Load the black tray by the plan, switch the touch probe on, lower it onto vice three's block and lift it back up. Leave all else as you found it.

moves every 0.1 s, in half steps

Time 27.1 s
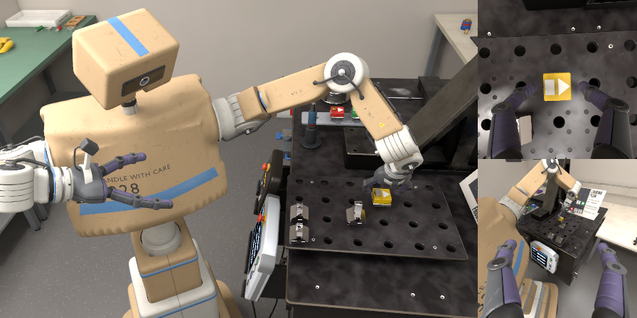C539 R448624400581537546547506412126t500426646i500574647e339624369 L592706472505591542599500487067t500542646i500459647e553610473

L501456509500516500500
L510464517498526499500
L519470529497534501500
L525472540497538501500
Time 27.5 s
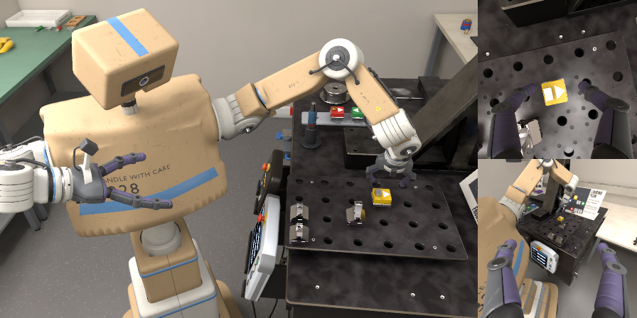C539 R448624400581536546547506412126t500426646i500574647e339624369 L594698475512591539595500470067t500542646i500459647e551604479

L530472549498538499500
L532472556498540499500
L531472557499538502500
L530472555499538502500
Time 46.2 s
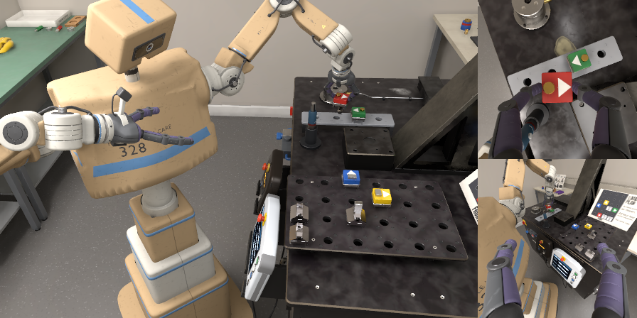C539 R451624446572537559561506421126t500426646i500574647e348624398 L581688581519590539590500456042t500529646i500470647e524594569

L493476431498538499500e489498513
L495478427498540499500e496502511
L493482426500540500500e499502502
L492482424500540500500e506506502
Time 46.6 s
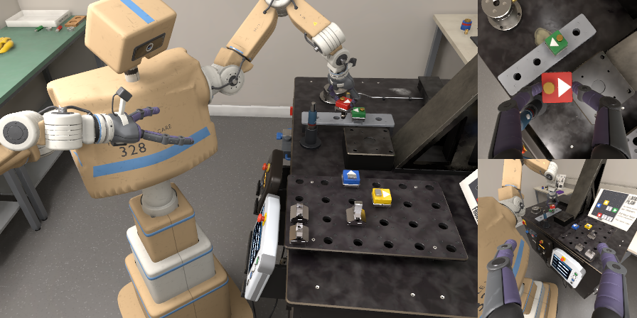C539 R451624446572537558561506421126t500426646i500574647e348624398 L581684564530590531572500430042t500529646i500470647e522594571

L491486425500538500500e507508503
L490488427497538501500
L489488429497538501500
L489490429500540500500
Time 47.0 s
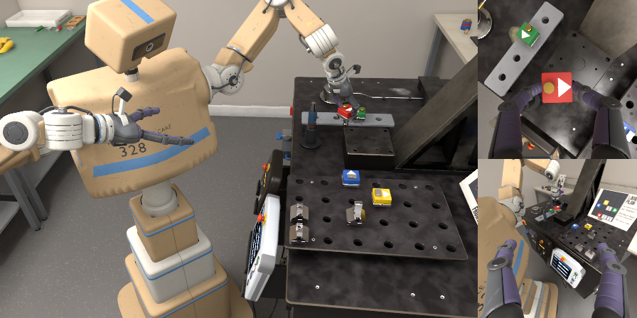C539 R451624446572537558561506421126t500426646i500574647e348624398 L579683549537590521550500413042t500529646i500470647e523595571

L488492433500540500500
L487494435500540500500
L488494439498538499500
L487494441498538499500
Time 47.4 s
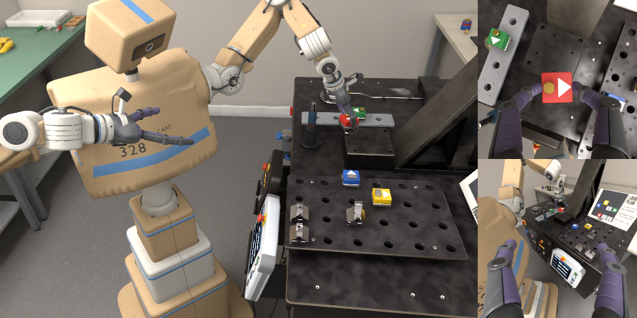C539 R451624446572537558561506421126t500426646i500574647e348624398 L577682536541590512527501404042t500529646i500470647e524594569

L484494442497540501500
L483496444499540502500
L482498448500540500500
L479500449500540500500
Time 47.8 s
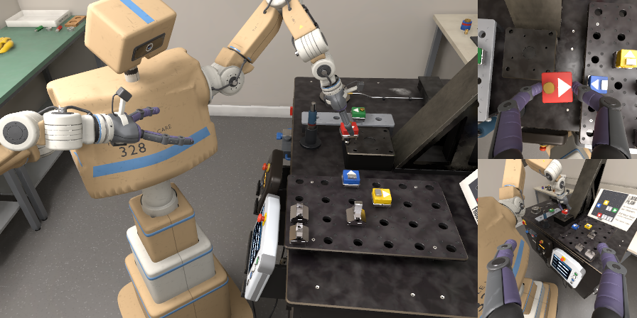C539 R451624446572537558561506421126t500426646i500574647e348624398 L575683522543590498495500400042t500529646i500470647e525595568

L480500453498538499500
L479498455498538499500
L478500457500540500500
L476502458500540500500
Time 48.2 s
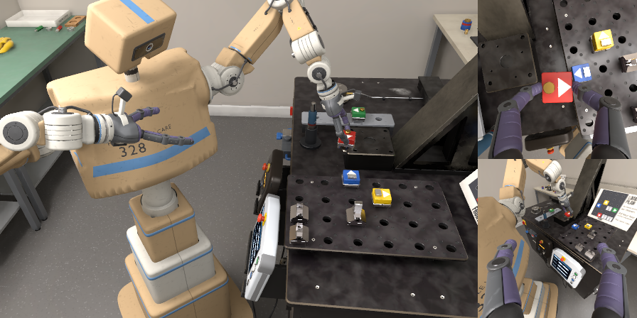C539 R451624446572537558561506421126t500426646i500574647e348624398 L571684513541590487468500405042t500529646i500470647e526596569

L474502462500540500500
L472502463497540501500
L471504465497540501500
L470504467500540500500
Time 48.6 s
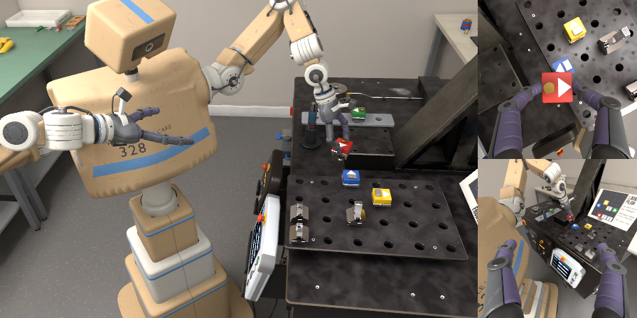C539 R451624446572537558561506421126t500426646i500574647e348624398 L566686504535590475442500418042t500529646i500470647e528600570

L469504469500538500500
L465506469500540500500
L464506471498540499500
L464506471498540499500
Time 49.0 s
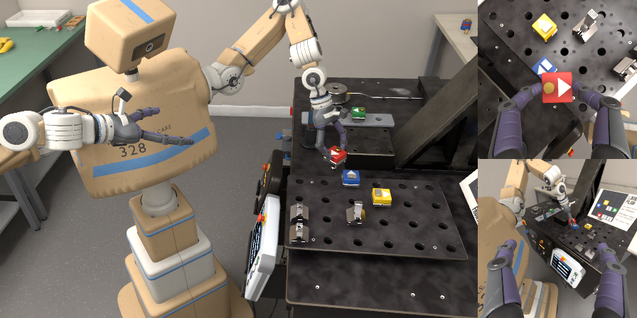C539 R451624446572537558561506421126t500426646i500574647e348624398 L559688497527590467422500438042t500529646i500470647e530603571

L464508473500538500500
L460508471500540500500
L456510474500538500500
L455510473499538502500e511508487
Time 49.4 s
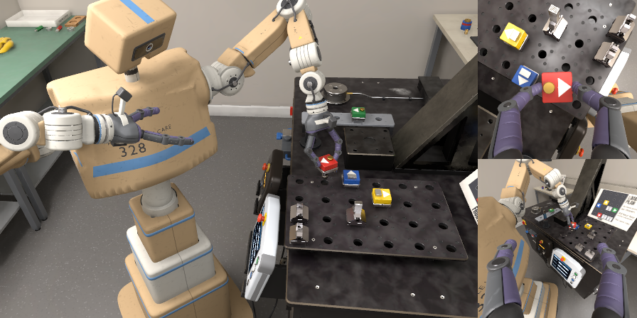C539 R451624446572537558561506421126t500426646i500574647e348624398 L551691491517590461407501462042t500529646i500470647e533606569

L454510475499538502500e513506484
L452510475500540500500
L452510475498540499500
L452512475498536499500
